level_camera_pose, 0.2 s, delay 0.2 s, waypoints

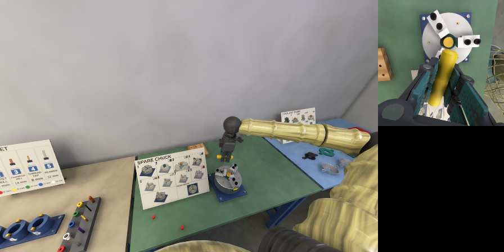R 211 578 512, 0 100 -1, -8 -1 -100, 20. Base. Camera 834, 0 57 82, 100 0 0
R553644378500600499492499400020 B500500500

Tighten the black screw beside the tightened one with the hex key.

R553643378500600499528499404000
